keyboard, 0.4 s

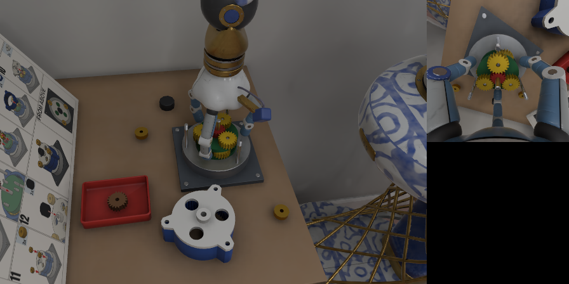R 33 501 461, 0 100 0, -98 0 -18, 85, tips 0 -50 146, 43 25 147, -44 25 146. Base. Camera 565, 4 75 66, 100 -5 0

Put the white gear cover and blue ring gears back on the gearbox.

> r22
